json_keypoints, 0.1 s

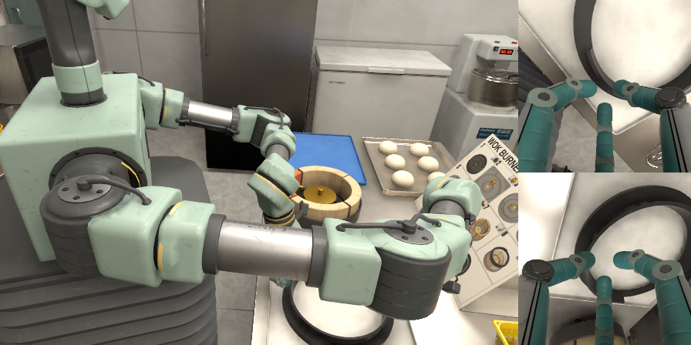R 564 -192 99, -18 10 -98, -88 43 21, 24, tips 0 -20 146, 17 9 146, -17 10 146. L 368 -107 97, 20 -6 -98, 92 -33 21, 21, tips 0 19 146, 16 -9 145, -16 -9 146. Base. Camera 139 -599 688, 25 81 -53, 96 -27 3
{"right": {"points": [586.2, -203.4, 216.3, 583.3, -201.3, 94.3, 544.9, -182.3, 103.4], "thumb": [0.0, -20.3, 146.3], "index": [17.3, 9.5, 146.1], "middle": [-17.3, 9.5, 146.1]}, "left": {"points": [344.7, -99.5, 214.1, 387.4, -114.0, 101.0, 349.4, -100.1, 92.4], "thumb": [0.0, 19.1, 145.8], "index": [15.9, -9.1, 145.4], "middle": [-16.2, -9.2, 145.5]}, "base": [0.0, 0.0, 0.000]}

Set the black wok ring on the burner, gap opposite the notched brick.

{"right": {"points": [586.6, -201.3, 216.3, 583.9, -199.5, 94.4, 545.0, -180.3, 103.5], "thumb": [0.0, -20.4, 146.3], "index": [17.6, 9.8, 146.2], "middle": [-17.6, 9.8, 146.2]}, "left": {"points": [345.2, -97.7, 213.6, 385.8, -111.5, 100.0, 351.9, -99.3, 92.4], "thumb": [0.0, 18.3, 146.0], "index": [15.0, -8.6, 145.3], "middle": [-15.2, -8.5, 145.3]}, "base": [0.0, -0.1, 0.000]}
